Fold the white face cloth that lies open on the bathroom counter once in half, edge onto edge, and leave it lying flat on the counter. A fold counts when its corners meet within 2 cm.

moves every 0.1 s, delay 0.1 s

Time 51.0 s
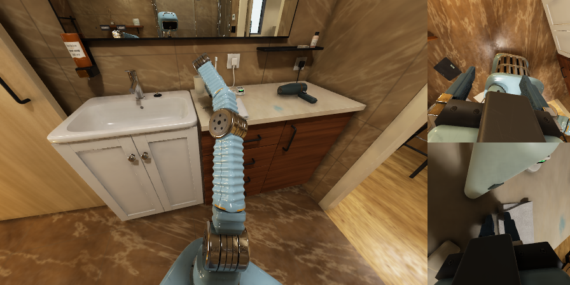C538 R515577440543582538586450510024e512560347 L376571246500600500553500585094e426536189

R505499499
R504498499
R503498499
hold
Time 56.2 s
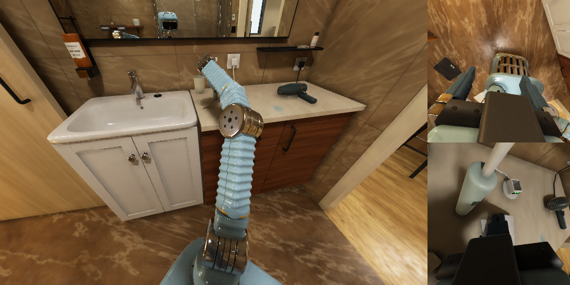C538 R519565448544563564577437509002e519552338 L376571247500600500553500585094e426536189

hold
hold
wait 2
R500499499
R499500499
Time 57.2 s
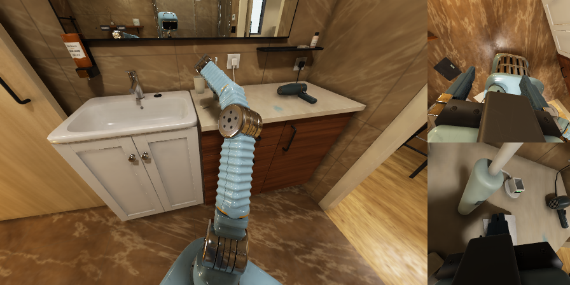C538 R518567447544564563578438509002e519552338 L376571247500600500553500585094e426536189

R496508498498502500500
R496507498497502500500
R496507498
R497505498498501500500
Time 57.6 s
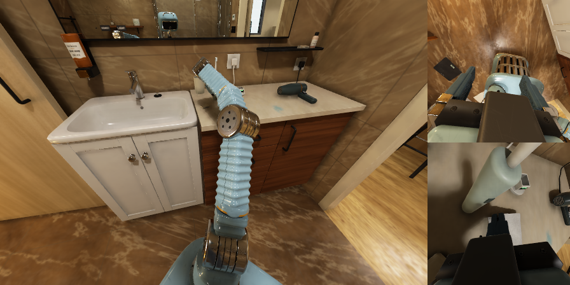C538 R516571447546566559578438509002e518553340 L376571247500600500553500585094e426536189

R498503498499501500500
R499501498499501500500
R499500499
hold
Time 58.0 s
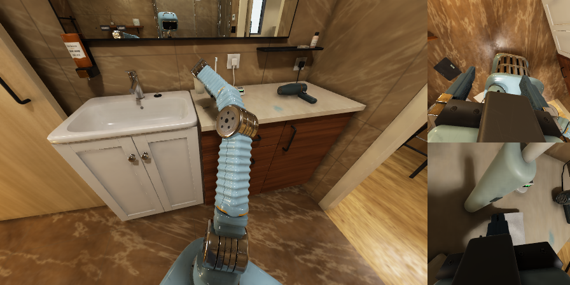C538 R516573447546567558578438509002e517554341 L376571247500600500553500585094e426536188

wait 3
R501499499
R500500498
R500501498500500501500
R499502499499501502500
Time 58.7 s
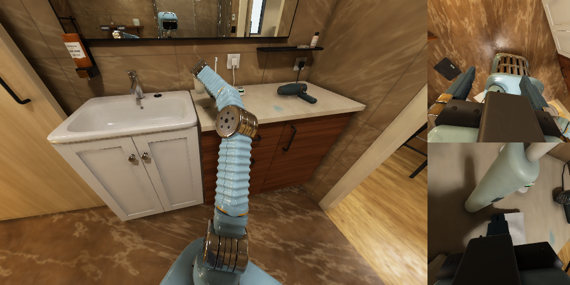C538 R515574447546567557578438509002e517554341 L376571247500600500553500585094e426536189

R499503499
R499504499499500501500
R501502498500500501500
R501500498500500501514
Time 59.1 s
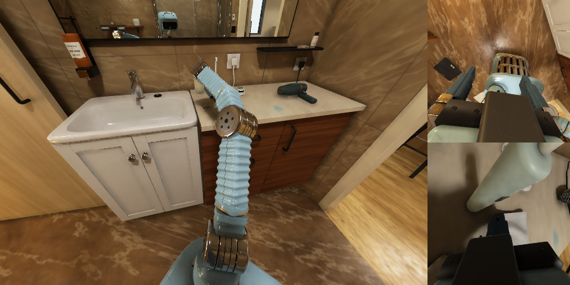C538 R514575445545569557579440510002e518554340 L377571243500600500552500585094e428536186

R501499499500500501507
R501497500500500501507
R502497500
R502497499
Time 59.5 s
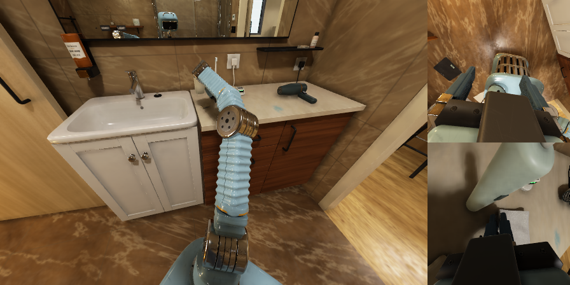C538 R515576447544570556581441509013e518555342 L376571247500600500553500585094e426536189

R501496498
R499494497
R497492495500500501500
R495490493500500502506
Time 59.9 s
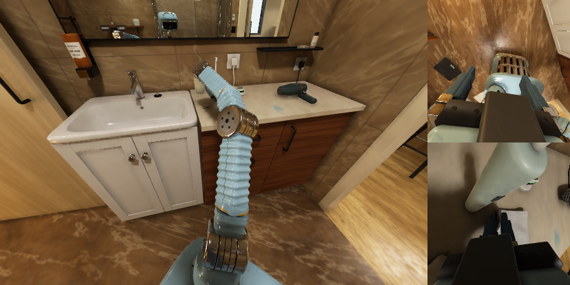C538 R516575447544570556581442509012e518554341 L376571247500600500553500585094e426536188

R495487491499500503500
R494486489499500504506e499500499
R496485487499501506500
R498485484498501508509
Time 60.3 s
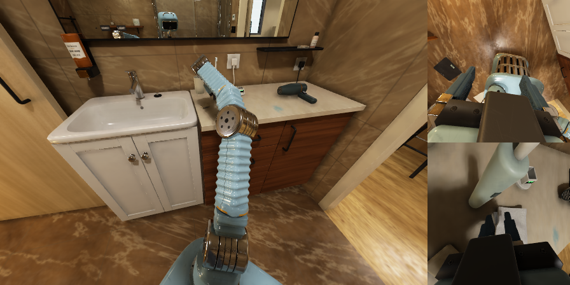C538 R513572444541572556583445510025e517554340 L376571246500600500553500585094e426536189

R499483481498501509500
R500484479497501510512
R502484477496501511500
R503485476496501513510
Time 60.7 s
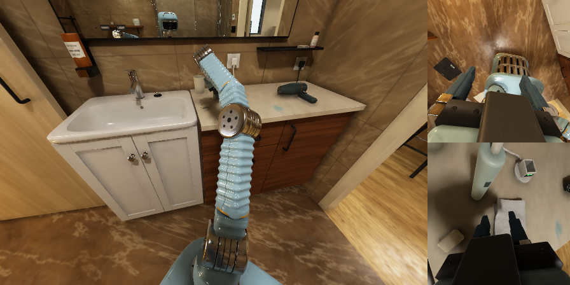C538 R513566437534578553589455510046e519551337 L376571247500600500553500585094e426536189

R503486474496501512500
R502487473496501511510
R502486472495501511500
R503486472496501511509
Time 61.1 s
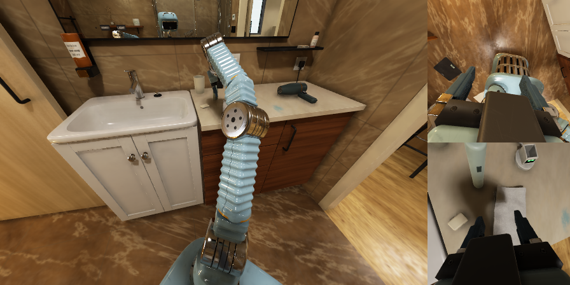C538 R513561428521585548595470511066e521546331 L376571247500600500553500585094e425536189

R504488472496500510500
R503490473496500509508
R503491475496500509500
R504493477496501509506
